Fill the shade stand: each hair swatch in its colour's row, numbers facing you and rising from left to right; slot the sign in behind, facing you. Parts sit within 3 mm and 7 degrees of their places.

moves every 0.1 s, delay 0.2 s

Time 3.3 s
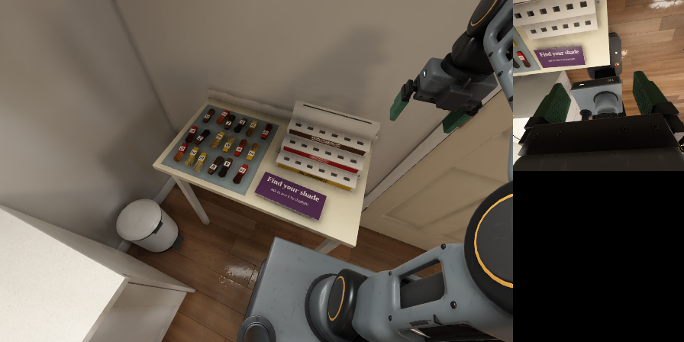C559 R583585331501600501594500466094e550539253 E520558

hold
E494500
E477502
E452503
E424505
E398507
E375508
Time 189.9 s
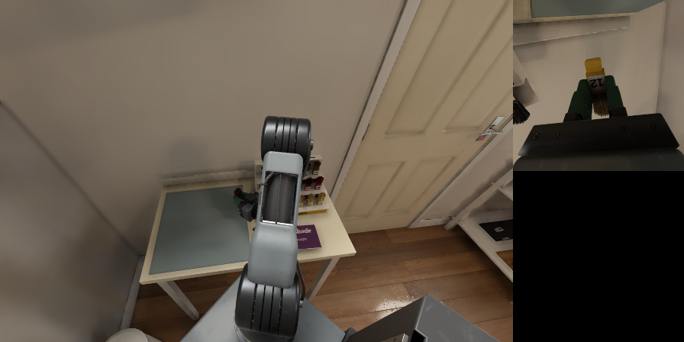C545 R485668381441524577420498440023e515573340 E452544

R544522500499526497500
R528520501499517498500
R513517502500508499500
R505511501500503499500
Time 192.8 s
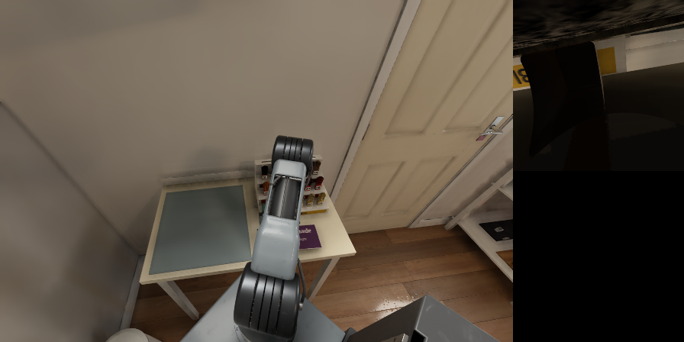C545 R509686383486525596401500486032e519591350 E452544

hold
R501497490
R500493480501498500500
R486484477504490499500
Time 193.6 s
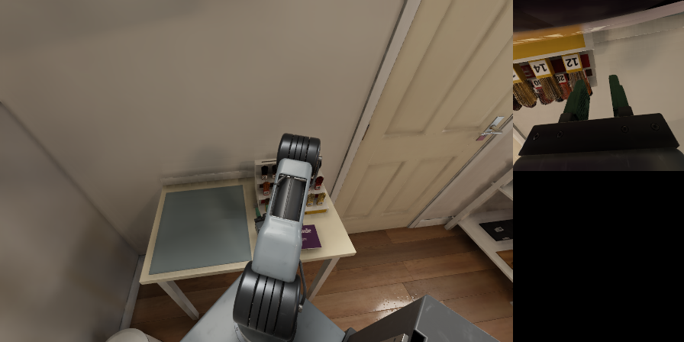C545 R496677372461516591409506460032e522587348 E452544

R445481481518464497500
R449483475519464498500
R454485470520464499500
R461487466520464500500
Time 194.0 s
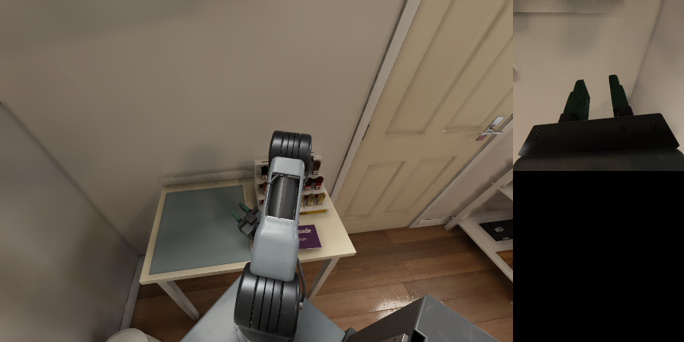C545 R472668364419499559442526423032e515586349 E452544

R467488462520465500500
R474491459521465502500
R481493457521465503500
R488495456520465504500
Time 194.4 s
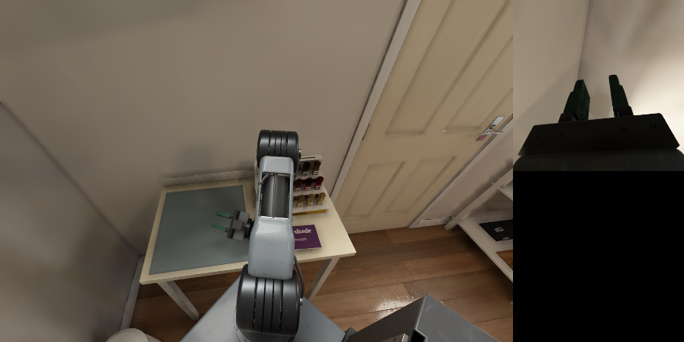C545 R458663347401487508486552416032e508585350 E452544

R495497456520465506500
R502500458519464507500
R508502461518464508500
R515504465518464509500
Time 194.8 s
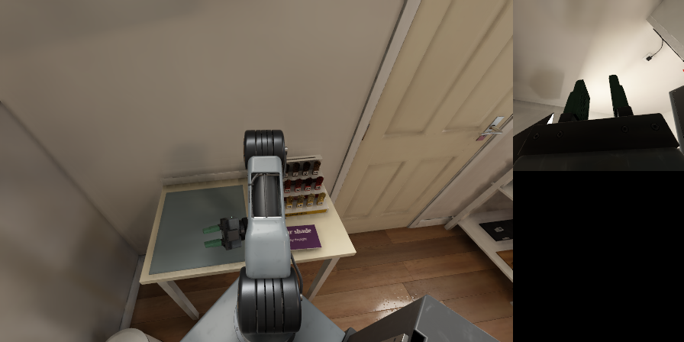C545 R455662328413485453521575437032e499585349 E452544

R520505470517464510500
R525507476515464511500
R528508481513463512500
R531509488512463512500
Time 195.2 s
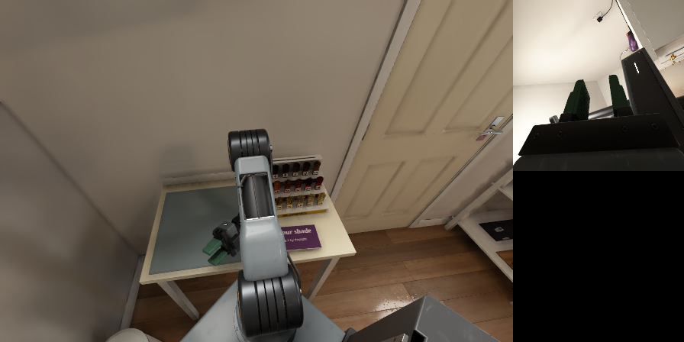C545 R464664315452491413532591473032e490584348 E452544

R533509496511463512500
R534509504509462512500
R533510511507461511500
R531510519505461511500
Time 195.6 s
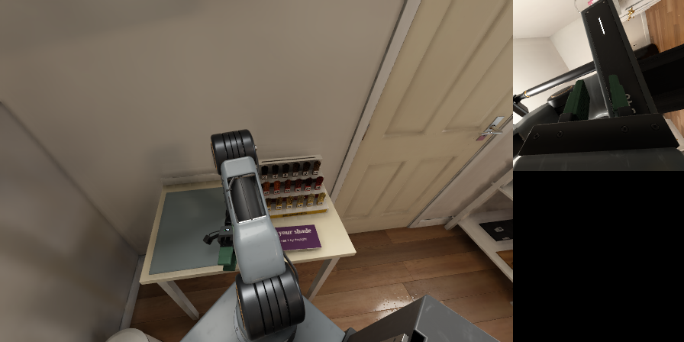C545 R479667312507502400521598504032e481584345 E452544

R528509525504461510500
R524508532503460509500
R519507538502460508540
R513506543500460507540
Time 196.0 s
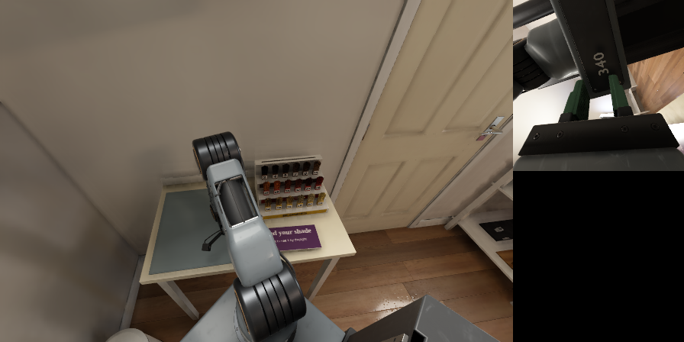C545 R491671323560513421499599515032e472584341 E452544

R507507547499459505540
R501509549499459503540
R497511547498461502537
R497518539497466501500
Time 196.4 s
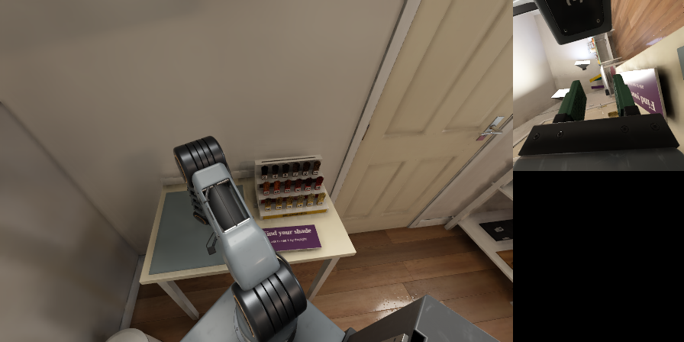C545 R495674343593518469484598509051e463585337 E452544

R500524529498472501500
R504524516499483501500
R507519504499492501500
R505510500
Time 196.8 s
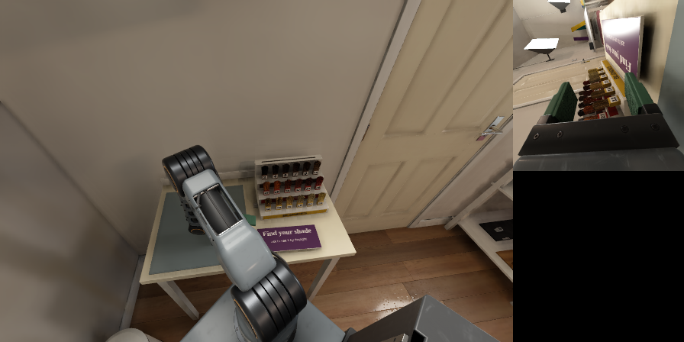C545 R495683356598518506482598498077e458592337 E452544

R501503500
hold
hold
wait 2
R503504500501500500500
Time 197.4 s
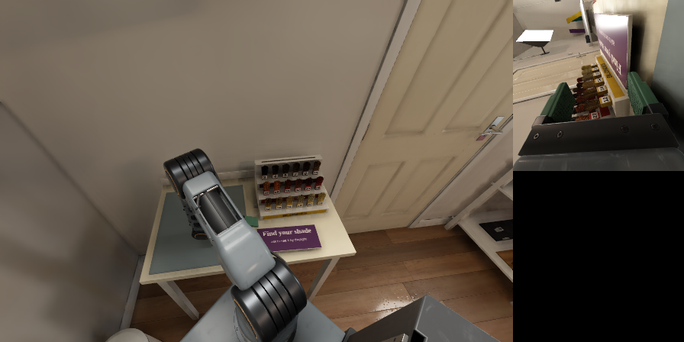C545 R496685356598519509481598497079e458593338 E452544

R505508501
R505507502501500500500
R505504502
R507502500
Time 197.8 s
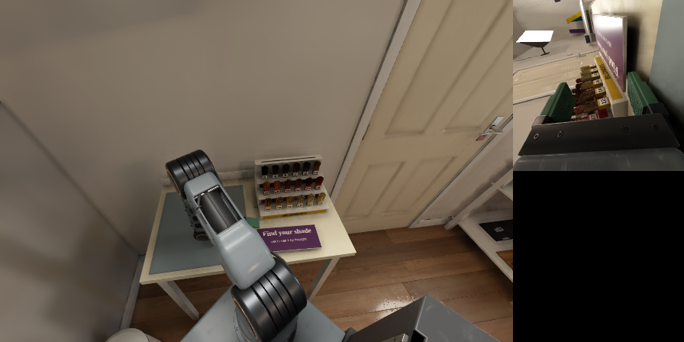C545 R498688356598519509482598499079e458596339 E452544

R509501500
R510501501
R509500501
R506500500
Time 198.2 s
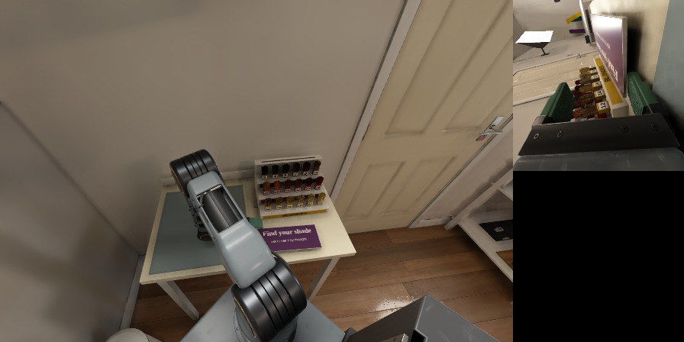C545 R501689356598519509481598499079e460596341 E452544

R504500500
hold
hold
R500500500500500501460
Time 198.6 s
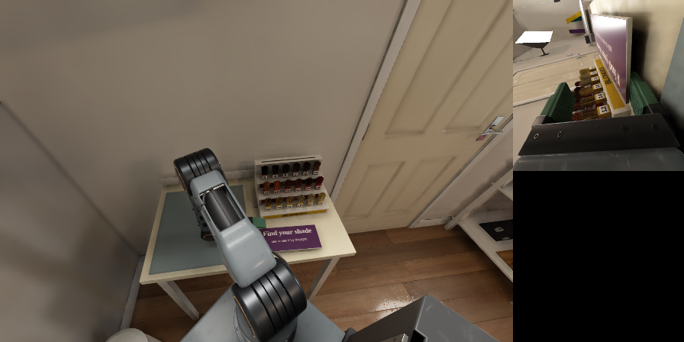C545 R503689356598519509481598499079e462596342 E452544

R500500500500500501460
R500499500500500500460
hold
R500500500500500500460
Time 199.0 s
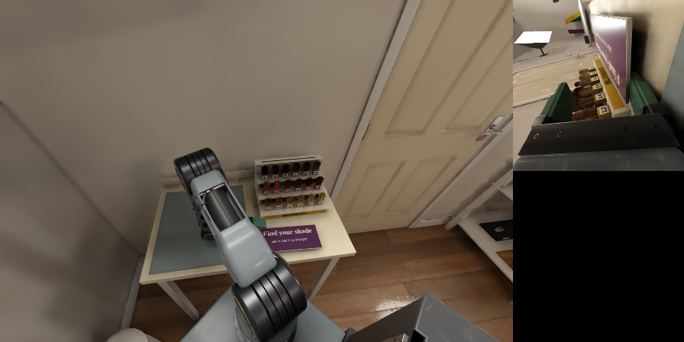C545 R503688356598519509481598499072e462595341 E452544

R500500500500500500460
R500500501500500500460
R500500500500500500460
R500500500500500500463
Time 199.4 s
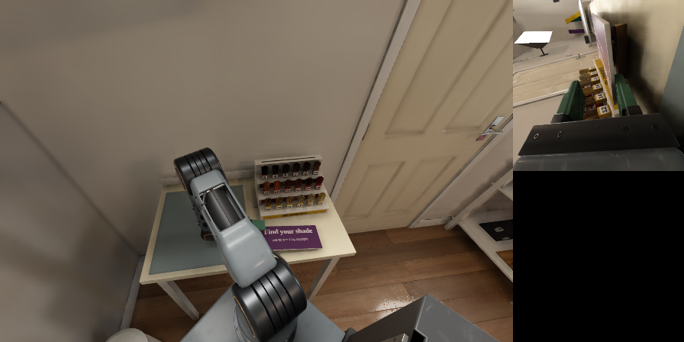C545 R503688357598519509481598499036e462595342 E452544

hold
hold
hold
hold
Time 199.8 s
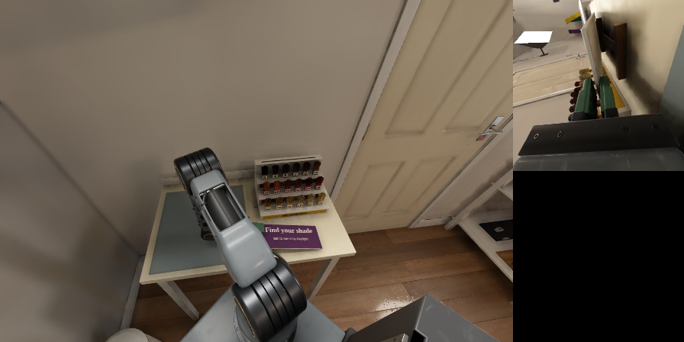C545 R503688357598519509481598499005e462595341 E452544

hold
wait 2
R500491500
R500481500
R500471503501500500500
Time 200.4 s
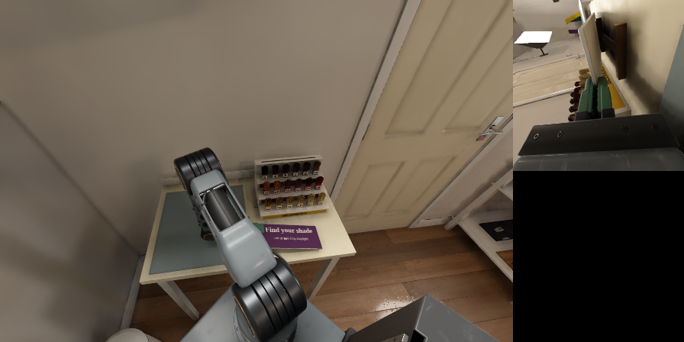C545 R503687357598519509481598499004e462594341 E452544

R500461508503500499500
R501451513508500499500
R501445519514499499500
R501444527521499499500
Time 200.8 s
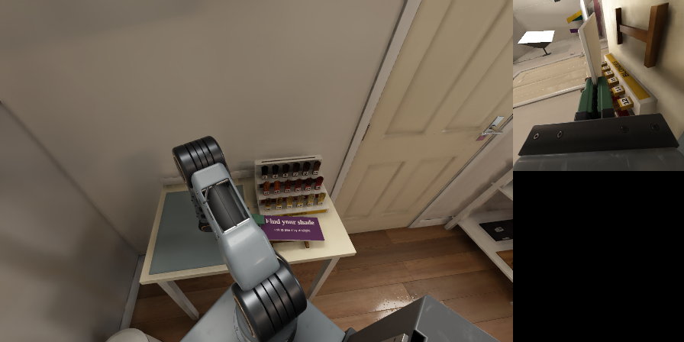C545 R504670360598519511480598505004e467579335 E452544

R501446534529500499500
R499452543534500499500
R497458550538501499500
R497464556540501500500
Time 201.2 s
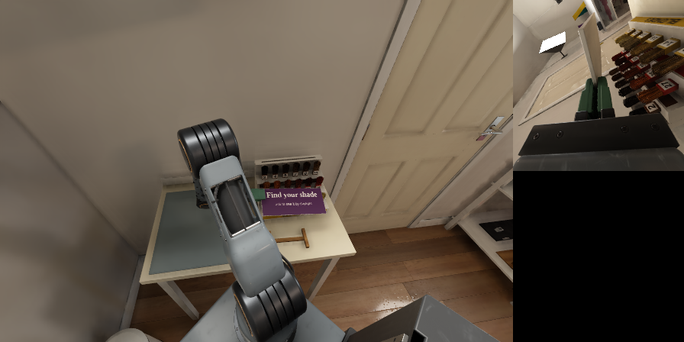C545 R504646375598513518480588544004e476567329 E452544

R498470558540501500500
R500476557538502499500
R502483554536502499500
R504491547532501499500
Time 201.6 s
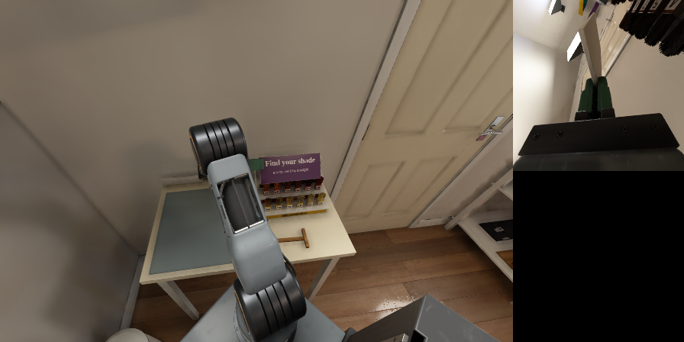C545 R503632399598503519482547586004e478572335 E452544

R505498539527501499500
R505505531521501499500
R505511523516501499500
R503513514510501499500
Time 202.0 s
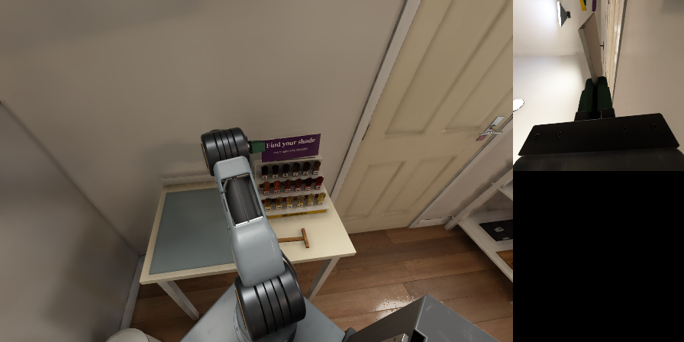C545 R505630417599495515485508599004e479584345 E452544

R502513507505500500500
R500508503
hold
hold
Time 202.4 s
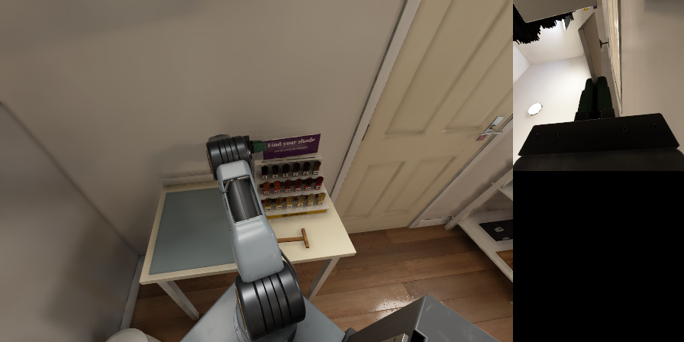C545 R506635421599493514486499599004e479590348 E452544

hold
R500501499
R499503499
R498504500501500499500
R498504500
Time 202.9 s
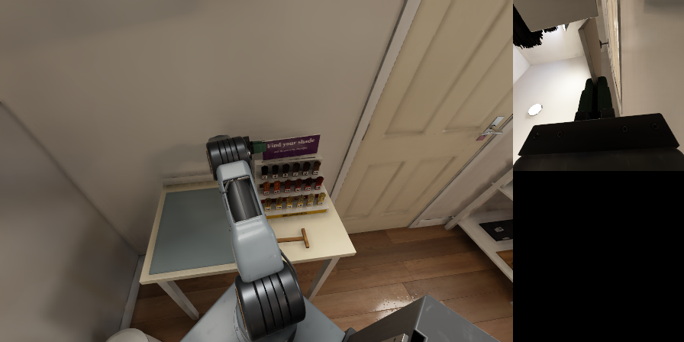C545 R505636421599494514486499599004e479591348 E452544

R499504500
R500503500
R500503500
R500502500
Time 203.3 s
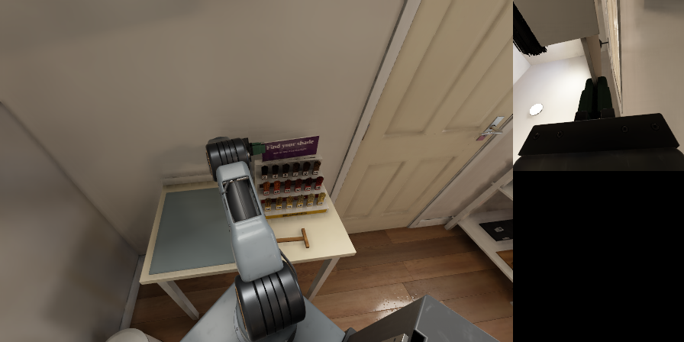C545 R505637421599493514486498599004e479592349 E452544

R500502500
R500503500
R500504500
R500506500
R500507500499500501500
R500500501499500500500
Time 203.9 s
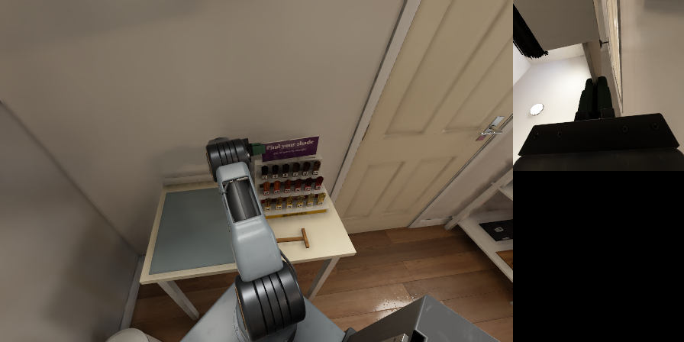C545 R505638421599492514486497599004e479593349 E452544

hold
hold
hold
hold
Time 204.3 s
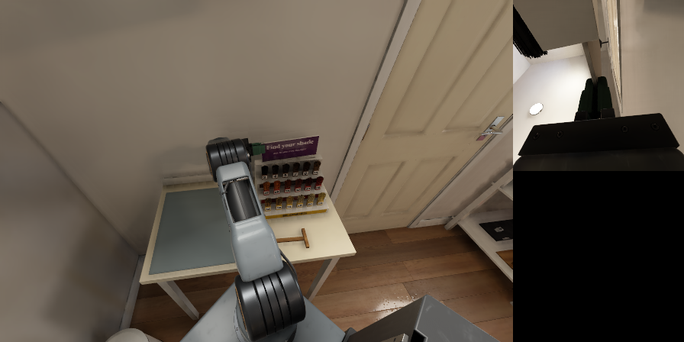C545 R505638421599492514486498599004e479593349 E452544

hold
R500501499500500501500
hold
R500501500499501501500
R500501500
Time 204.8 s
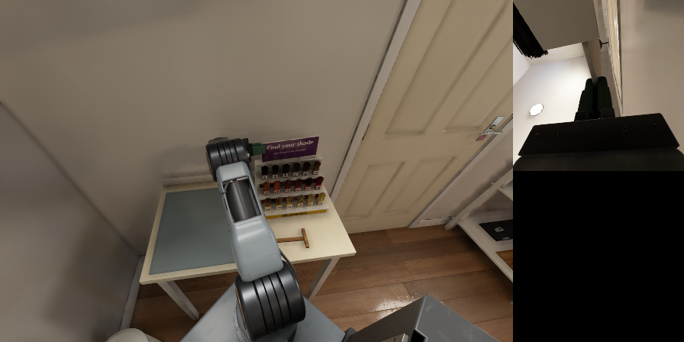C545 R505638421599493514486497599004e479592349 E452544

R500502499499500500500
R501502498
R501500498
R500499499
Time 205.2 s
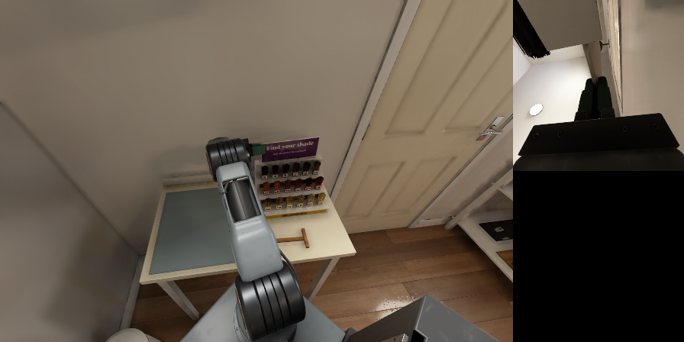C545 R505638420599494514486499599004e479592349 E452544

R500500500
R499500501
R500500502
R500500500
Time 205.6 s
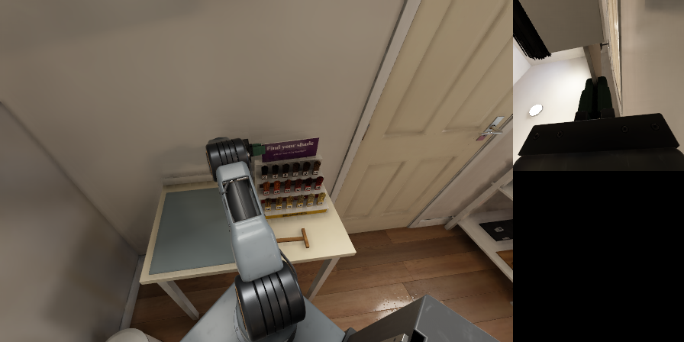C545 R505638420599494513486499599004e479593349 E452544

hold
R499501499
hold
R500502500
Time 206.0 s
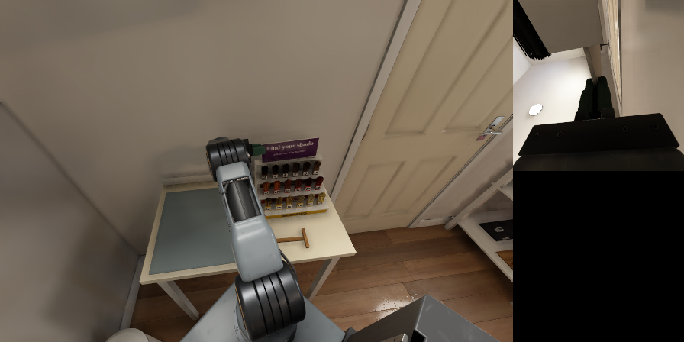C545 R505639420599494513486499599004e479593349 E452544

R501503500500500501500
R501504500
R500503500500500501500
R500503500500500502500
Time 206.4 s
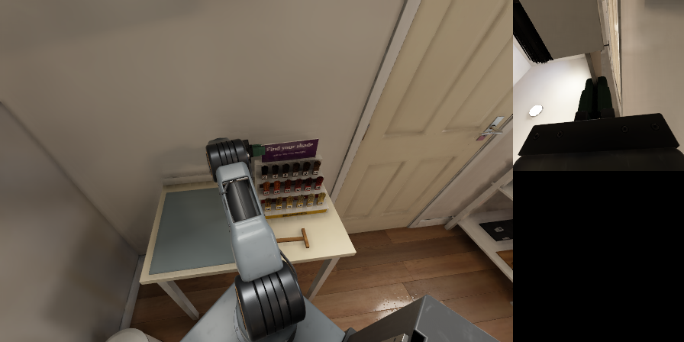C545 R505640420599495514486499599004e479593349 E452544

R501503500500500502500
R501504500500500502500
R501504500499500502500
R501503500
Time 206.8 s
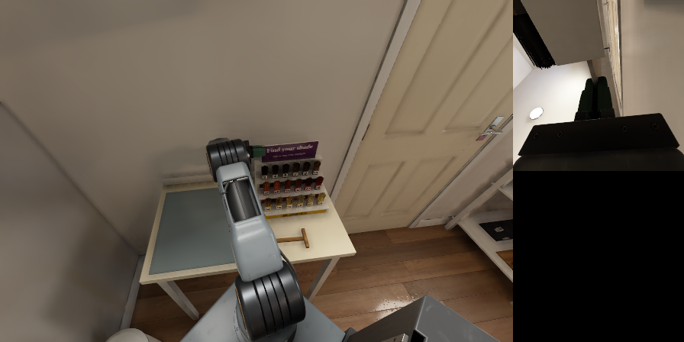C545 R505642420599498514486498599004e479593349 E452544

R501502500500500501500
R501502500
R501501500500500501500
R500501500
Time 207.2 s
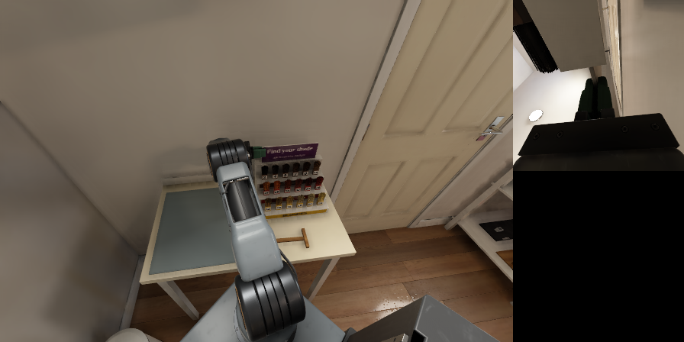C545 R506643421599500514486499599004e479593349 E452544

hold
hold
R500500500500500500520
hold
hold
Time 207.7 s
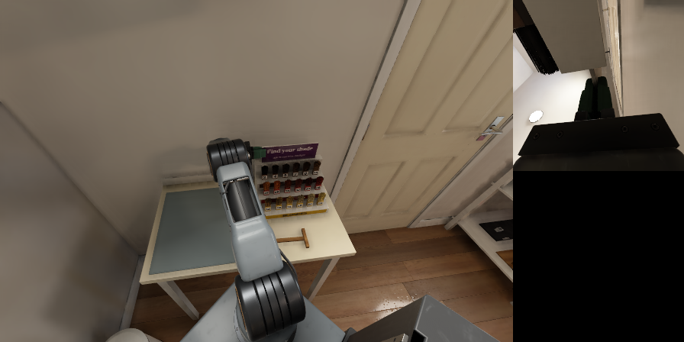C545 R506643421599501514486499599004e479593349 E452544

hold
hold
hold
hold
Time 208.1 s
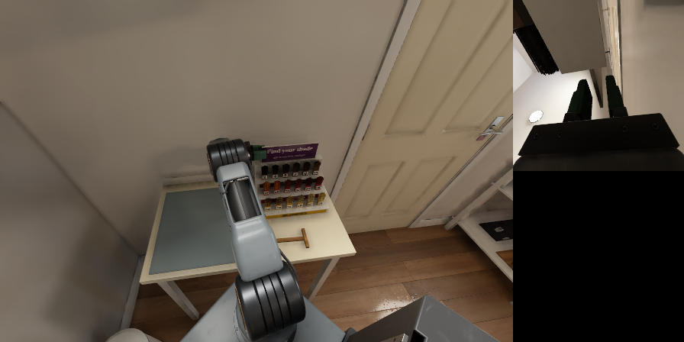C545 R506643421599501514486499599024e479593349 E452544

R496500499
R491500499500500500516
R484499498
R478498496500500500526
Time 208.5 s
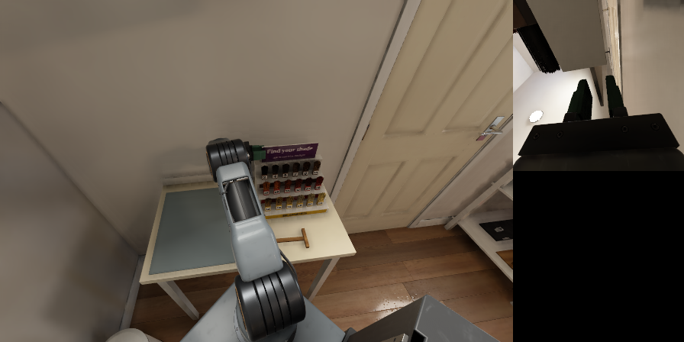C545 R504643420599501514486498599024e478593349 E452544

R474494493
R471489490
R473484486
R478480483
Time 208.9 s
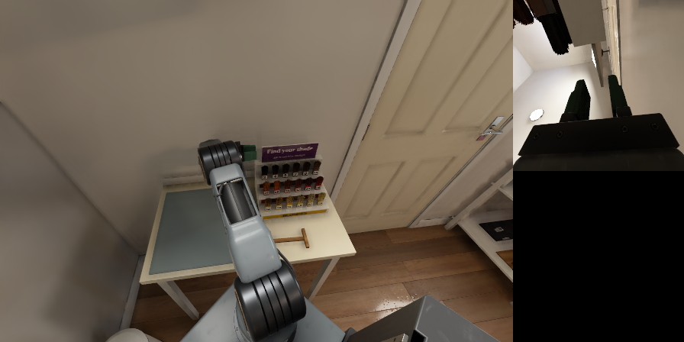C545 R493640417599501514486498599039e473593346 E452544

R484480485
R489483488500501500500
R494490493
hold
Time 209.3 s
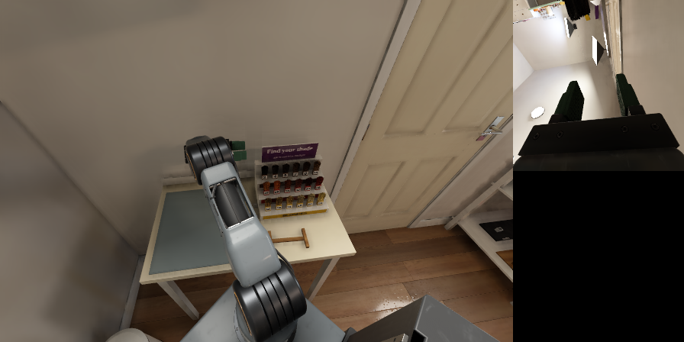C545 R485632411599501514486498599050e470586342 E452544

hold
hold
hold
hold
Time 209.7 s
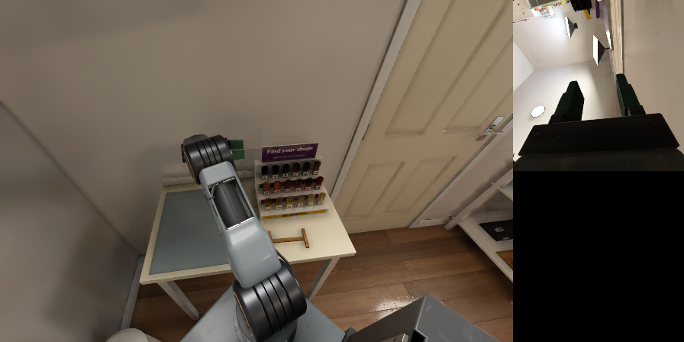C545 R484631410599501514486499599050e470585341 E452544

hold
hold
hold
hold
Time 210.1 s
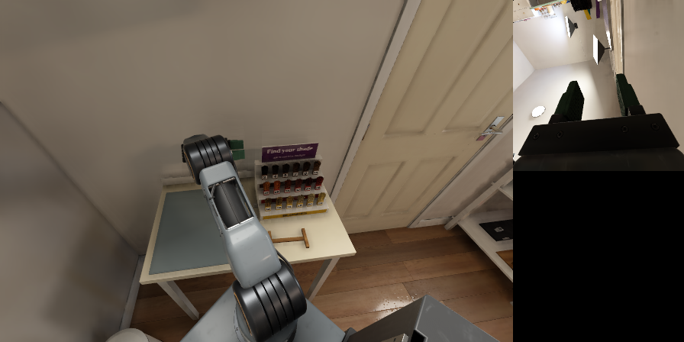C545 R484631410599501513487498599050e470585341 E452544

hold
hold
hold
hold
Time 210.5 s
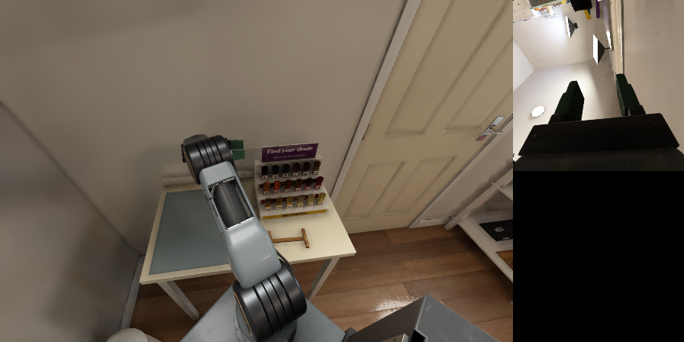C545 R484631410599501513487498599050e470585341 E452544

done
